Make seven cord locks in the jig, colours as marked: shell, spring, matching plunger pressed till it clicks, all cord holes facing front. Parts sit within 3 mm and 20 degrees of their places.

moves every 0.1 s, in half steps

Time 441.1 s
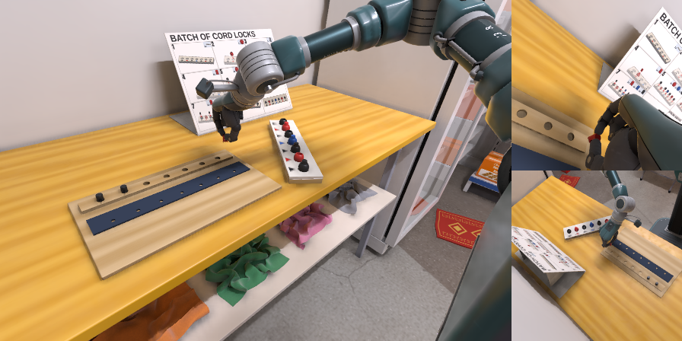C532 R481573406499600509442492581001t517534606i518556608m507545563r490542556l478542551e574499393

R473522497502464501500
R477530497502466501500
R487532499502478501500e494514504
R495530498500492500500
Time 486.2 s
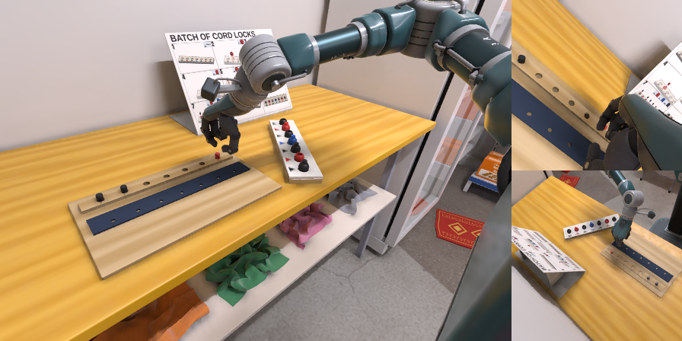C532 R477571387501600500428501569011t518528606i518565607m506544574r490540565l479539559e576505395

R407504464499504502500
R409502463
R408508460502504501500
R407512457502504501500
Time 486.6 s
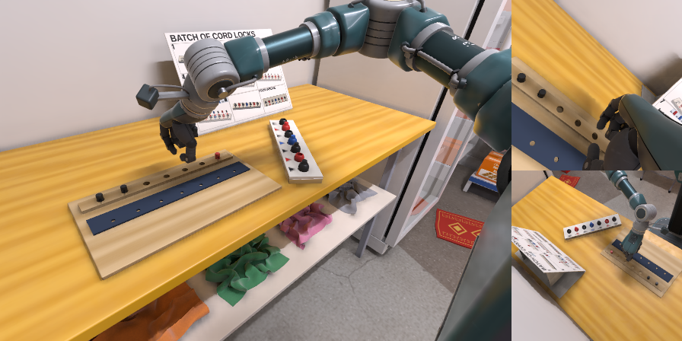C532 R457573379501600500430501571012t518528607i518566608m506544575r490540566l478539560e554505390

R407514457
R408514462499504502500
R413516464
R426520465502502501500
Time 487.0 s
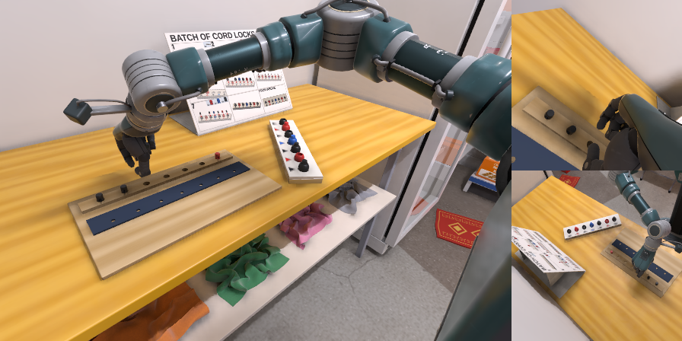C532 R437577371501600499432501573012t518528607i518566608m506544575r490540566l478539560e534509381

R453524477
R479524489
R493514497
hold
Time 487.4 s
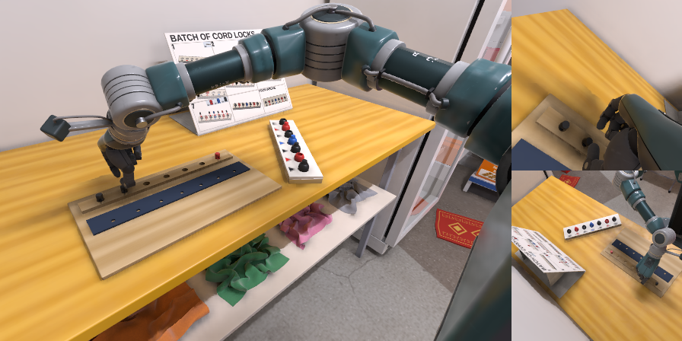C532 R432581369501600500432501573012t518528607i518566608m506544575r490540566l478539560e527513376

hold
hold
R502510496
R502520495500502500500
R501522494
